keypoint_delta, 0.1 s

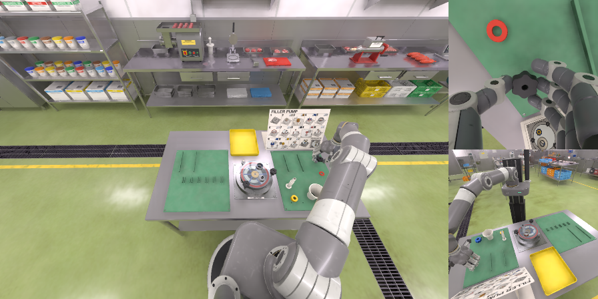R 658 854 566, 0 100 0, -86 0 51, 32, tips 0 -27 175, 30 20 177, 0 28 179, -30 19 177. Base. Camera 911, 0 80 60, 100 0 0

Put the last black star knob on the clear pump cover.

R497481497488500508513500492t500506498i500501500m500489497r500501500 B500500500
